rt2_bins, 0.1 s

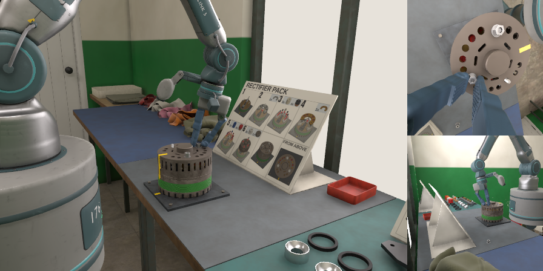R 403 246 131, -25 6 -97, -94 23 26, 13. Camera 328 -632 399, 10 96 -27, 99 -11 0

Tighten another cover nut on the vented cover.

0 128 128 128 129 128 118 242
